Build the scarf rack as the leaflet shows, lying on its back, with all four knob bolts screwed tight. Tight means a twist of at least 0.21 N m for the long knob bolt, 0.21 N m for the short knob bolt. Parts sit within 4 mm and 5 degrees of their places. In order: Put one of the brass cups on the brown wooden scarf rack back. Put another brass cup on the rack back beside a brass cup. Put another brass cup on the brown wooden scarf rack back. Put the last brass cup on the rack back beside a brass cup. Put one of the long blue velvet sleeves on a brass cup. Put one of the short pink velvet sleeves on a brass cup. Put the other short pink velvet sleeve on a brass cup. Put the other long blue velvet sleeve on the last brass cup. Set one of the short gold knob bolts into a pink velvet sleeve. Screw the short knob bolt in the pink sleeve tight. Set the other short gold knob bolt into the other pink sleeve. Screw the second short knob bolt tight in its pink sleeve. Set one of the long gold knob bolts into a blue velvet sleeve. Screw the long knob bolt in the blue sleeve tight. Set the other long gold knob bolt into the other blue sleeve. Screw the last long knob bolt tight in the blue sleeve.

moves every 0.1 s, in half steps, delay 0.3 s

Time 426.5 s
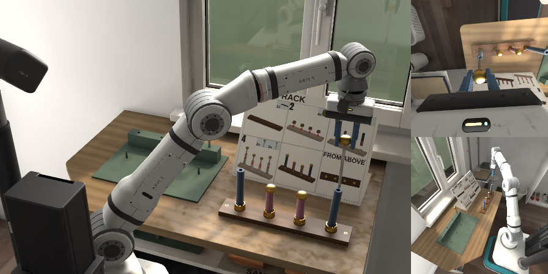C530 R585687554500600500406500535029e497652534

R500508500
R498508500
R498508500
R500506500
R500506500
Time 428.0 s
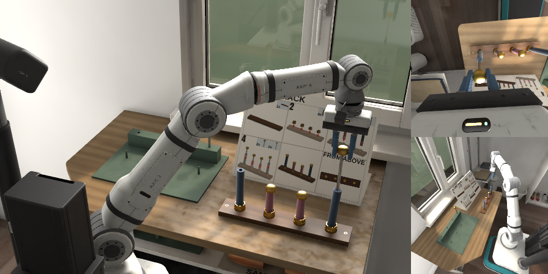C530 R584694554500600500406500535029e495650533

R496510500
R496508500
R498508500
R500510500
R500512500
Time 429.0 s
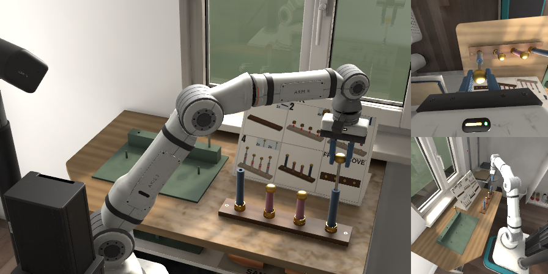C530 R583700554500600500406500535029e493648533

R498508500
R500510498
R500510498
R500510500
R500510500
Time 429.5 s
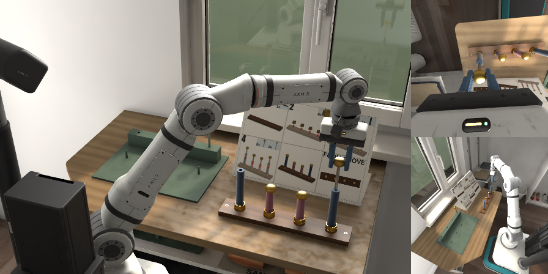C530 R583704554500600500406500535029e492648533

R500510500
R500510500
R498510500
R498510500
R500510500
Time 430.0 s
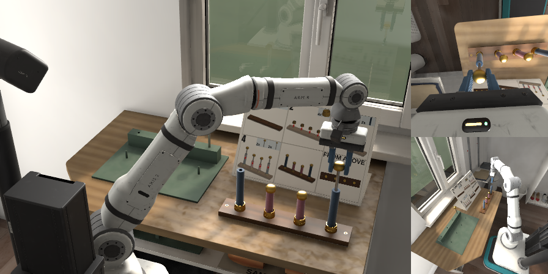C530 R583707554500600500406500535029e492648533

R500510500
R500510500
R498510500
R498510500
R500510498
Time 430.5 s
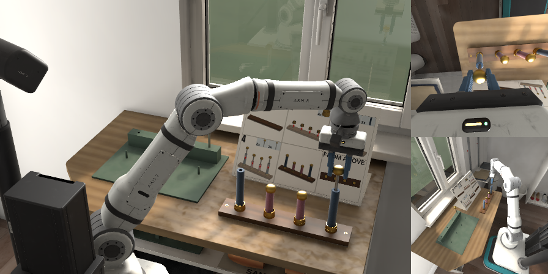C530 R583710554500600500406500535029e492648533

R500510498
R500510500
R498510500
R498510500
R500508500
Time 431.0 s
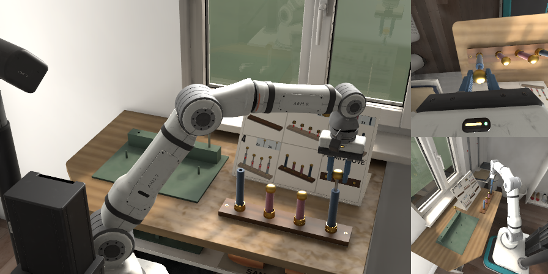C530 R583713554500600500406500535029e492648533

R500510500
R500510500
hold
hold
hold
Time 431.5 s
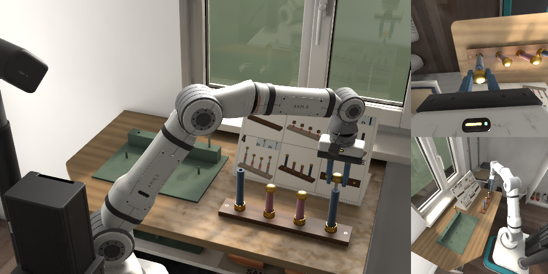C530 R583716554500600500406500535029e493648533

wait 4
R500502500
R500504500
R500506500
R500506500
R502504500
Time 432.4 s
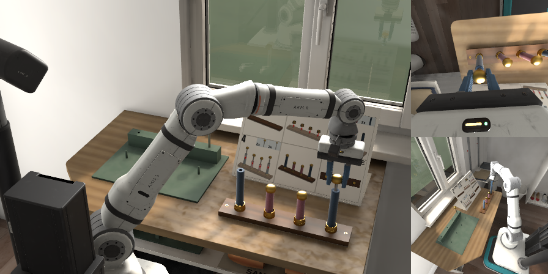C530 R583716554500600500406500535029e493648533

R502504500
R502504500
R500506500
R500506500
R500504500
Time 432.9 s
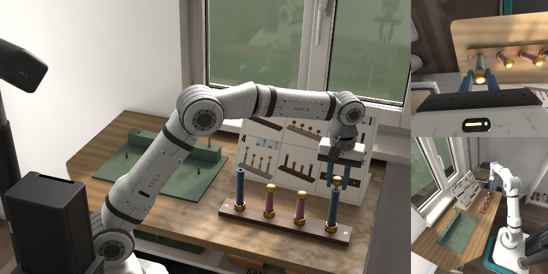C530 R583718554500600500406500535029e493649533

R500504500
R498506500
R498506500
R500504500
R502504500
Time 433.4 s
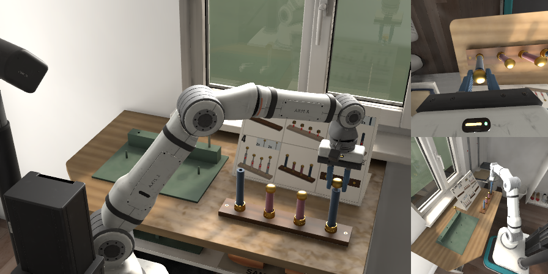C530 R583720554500600500406500535029e493649533

R500506500
R500506500
R500504500
R500504498
R500504498
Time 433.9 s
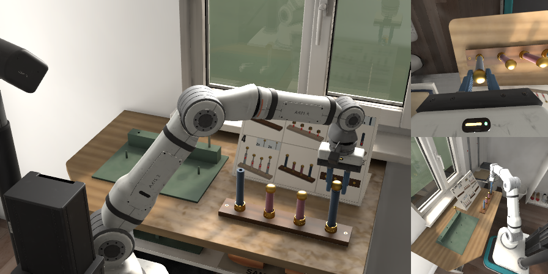C530 R583722554500600500406500535029e494649533

R500498498
hold
hold
hold
hold
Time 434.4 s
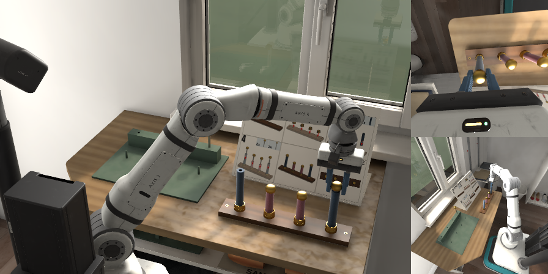C530 R583722554500600500406500535029e494649533

hold
R498498498500500500505
hold
hold
R500498498
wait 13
R500498498500508500500
R500498498500520500500
R500498498500528500500
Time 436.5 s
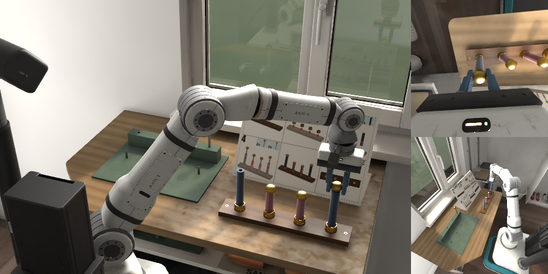C530 R583722554500600500406500535029e494649533

R500498498500530500500
R500498498500532500500
R500498498500532500500
R500498498500532500500
R500498498500532500500
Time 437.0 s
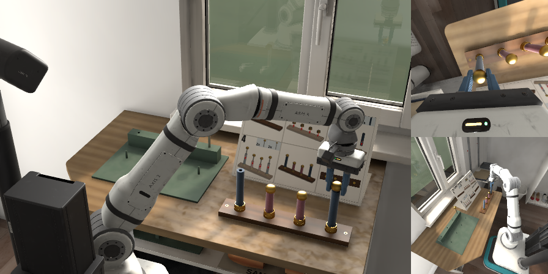C530 R583722554500600500416500554029e494649533

R500498498500532500500
R500498498500532500500
R500498498500532500500
R500498498500530500500
R500498498500530500500
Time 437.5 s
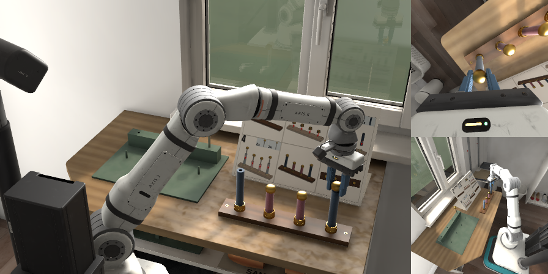C530 R583722554500600500435500576029e494649533

R500498498500532500500
R500498498500532500500
R500498498500532500500
R500498498500532500500
R500498498500532500500
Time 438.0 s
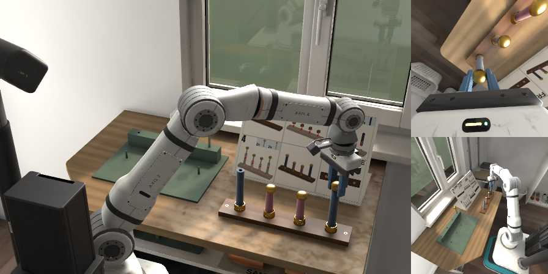C530 R583722554499600500462500592029e494649533

R500498498500524500500
R500498498500512500500
hold
hold
R500498498500504500500
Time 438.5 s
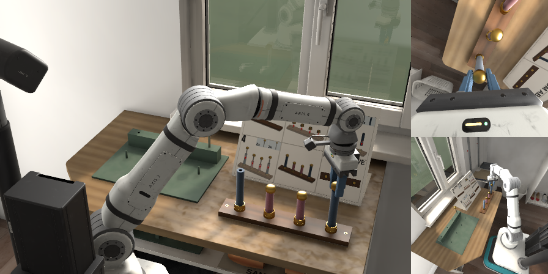C530 R583722554499600500483500599029e494649533

R500498498500530500500
R500498498500558500500
R500498498500570500500
R500498498500572500500
R500498498500574500500
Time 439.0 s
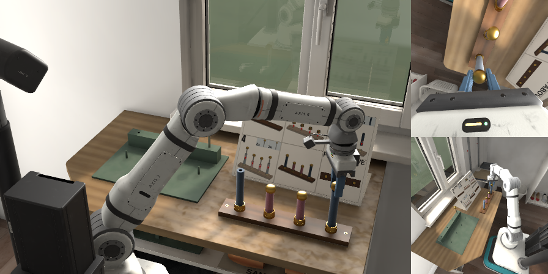C530 R583722554499600500505500600029e494649533

R498498498500574500500
R498498498500574500500
R498498498500572500500
R500498498500572500500
R500498498500572500500
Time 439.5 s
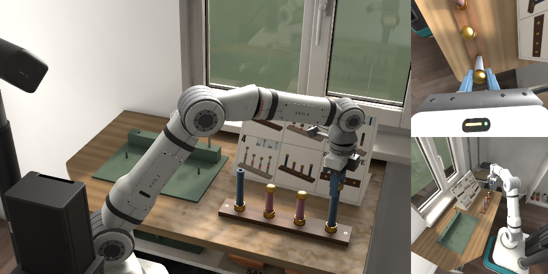C530 R583722554500600500567500574029e494649533

R500498498500574500500
R500498498500574500500
R500498498500572500500
R500498498500572500500
R500498498500574500500
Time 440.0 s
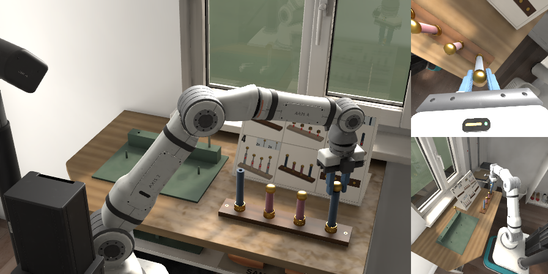C530 R583722554500600501599500516029e494649533

R500498498500574500500
R500498498500572500500
R500498498500566500500
R500498498500542500500
R500498498500516500500
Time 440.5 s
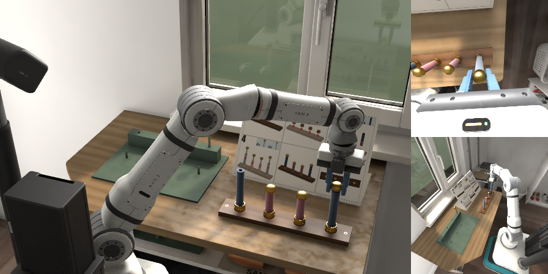C530 R583722554500600500590500456029e494649533

hold
hold
R500500500500500500516
hold
hold
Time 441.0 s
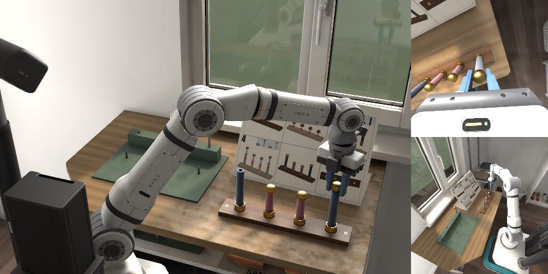C530 R583722554500600500576500435029e494649533

hold
hold
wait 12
R500498500500486500500
R500500500500462500500
R500500500500444500500
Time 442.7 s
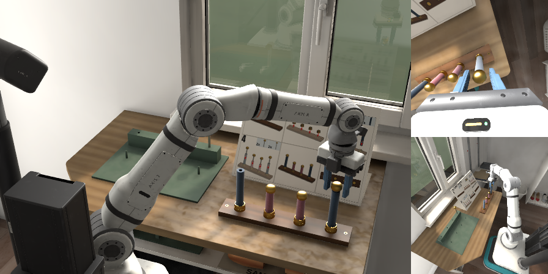C530 R583723554500600500576500435045e494649533

R500500500500438500500
R500498500500438500500
R500500500500438500500
R500500500500438500500
R500500500500438500500
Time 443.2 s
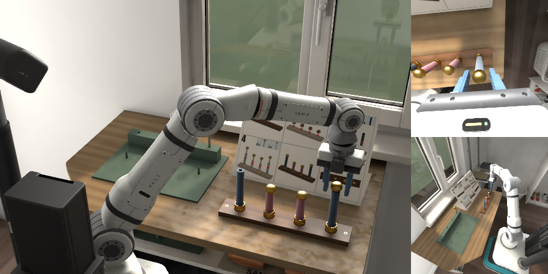C530 R583723554500600500594500466045e494649533

R500500500500438500500
R500500500500438500500
R498500500500438500500
R498498498500438500500
R500498500500438500500
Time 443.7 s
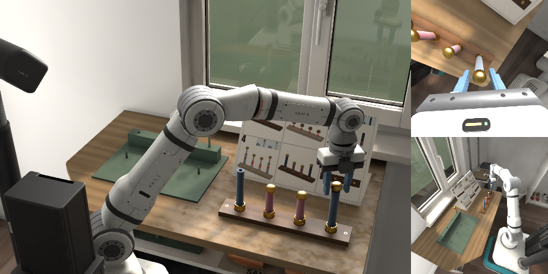C530 R583722554500600501597500523045e494649533

R502500500500440500500
R500500500500440500500
R500500500500438500500
R500500500500438500500
R500500500500438500500
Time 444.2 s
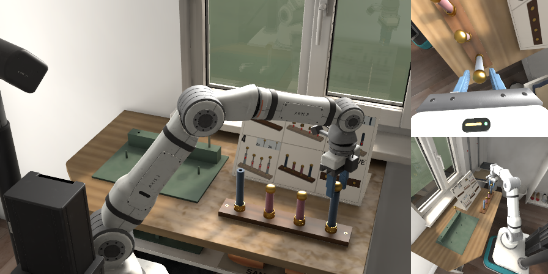C530 R583722554500600500568500573045e494649533

R500500500500438500500
R500500500498438500500
R500500502498438500500
R500498502500438500500
R500498500500438500500
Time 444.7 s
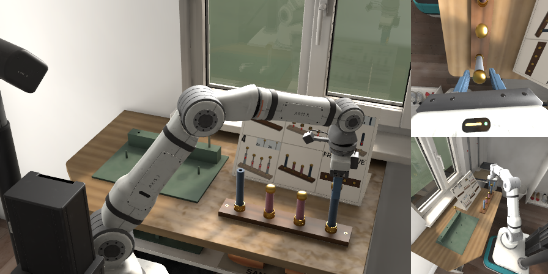C530 R583723554500600500511500599045e494649533

R500500498500440500500
R500500498500440500500
R500500498500438500500
R500500500500438500500
R500500500500452500500
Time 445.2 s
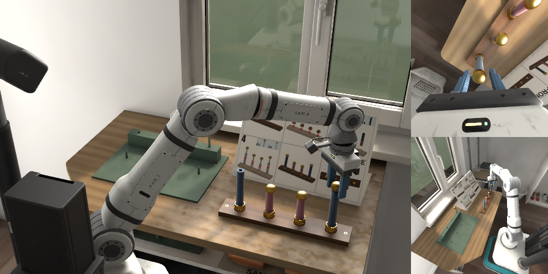C530 R583722554500600500455500589045e494649533

R500500500500476500500
hold
hold
hold
hold
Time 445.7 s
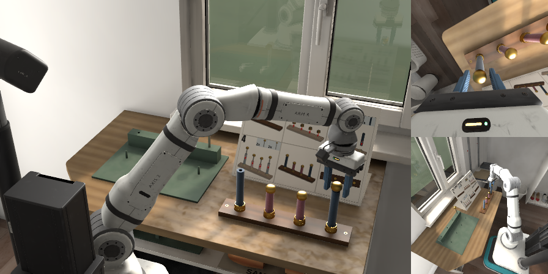C530 R583723554500600500424500565045e494649533

hold
hold
R500498500500500500495
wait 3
R500500500500500500495
hold
R500500500500500500495
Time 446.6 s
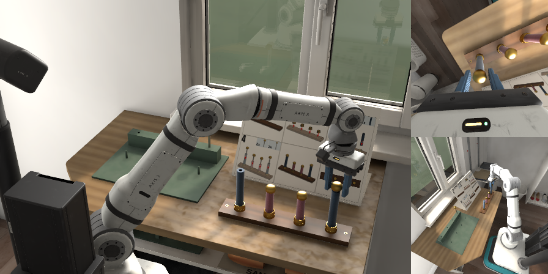C530 R583722554500600500424500565040e494649533

hold
R500500500500500500495
hold
R500500498500500500495
hold
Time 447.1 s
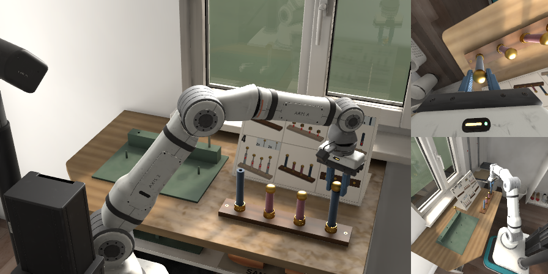C530 R583722554500600500424500565030e494649533

hold
hold
R500500500
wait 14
R500500500500518500500
R500500500500550500500
R500500500500572500500
R500500500500580500500
R500500500500580500500
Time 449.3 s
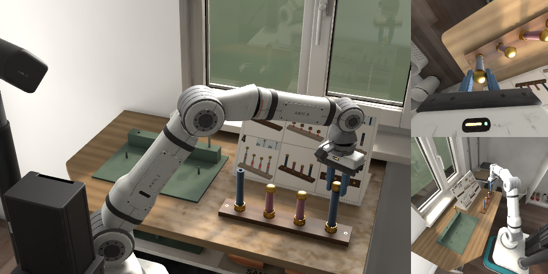C530 R583722554500600500436500577029e494649533

R500500500500580500500
R500500500500580500500
R500500500500580500500
R500500500500580500500
R500500500500580500500
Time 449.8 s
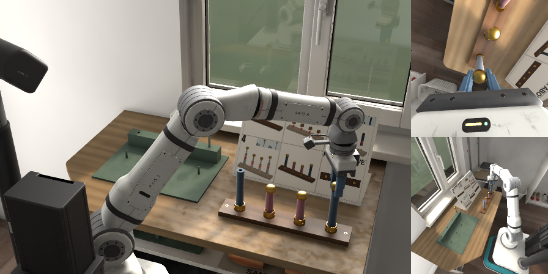C530 R583722554500600500505500600029e494649533

R500500500500580500500
R500500500500580500500
R500500500500580500500
R500500500500580500500
R500500500500580500500
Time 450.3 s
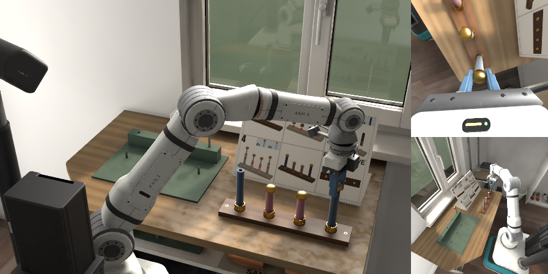C530 R583722554500600500567500575029e494649533

R500500500500580500500
R500500500500578500500
R500500500500578500500
R500500500500580500500
R500500500500580500500
